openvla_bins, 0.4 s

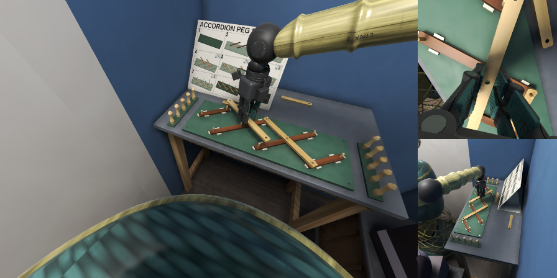R 139 -89 554, 0 64 77, 89 -35 29, 19. Base. Camera 435, 0 -64 -77

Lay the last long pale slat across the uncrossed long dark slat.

119 135 134 128 132 131 0 128 128 128
